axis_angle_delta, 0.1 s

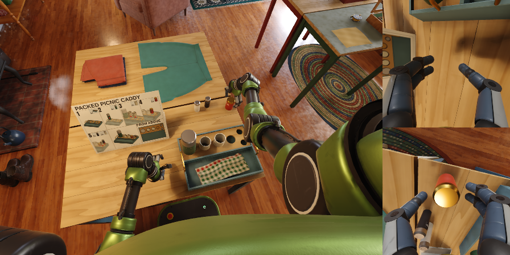R 669 -407 858, 0 0 -100, -95 -31 0, 74, tips 0 -46 145, 12 45 146, -12 45 147. L 369 75 858, 45 -22 -87, -89 -4 -45, 48, tips 0 33 146, 12 -31 147, -12 -32 147. Base. Camera 96 -16 1743, 45 -11 -89, -23 -97 0

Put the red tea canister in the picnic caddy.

right position: 0.0 0.0 -0.2; rotation: -0.45 -0.87 -0.20 0.2; gripper: 7.4; thumb: 0.0 0.0 0.1; index: 0.0 0.1 0.0; middle: 0.0 0.0 0.0
left position: 0.0 0.0 0.0; rotation: -0.85 0.53 -0.01 0.1; thumb: 0.0 0.0 0.0; index: 0.0 0.0 0.0; middle: 0.0 0.0 0.0
base: 0.0 0.0 0.0
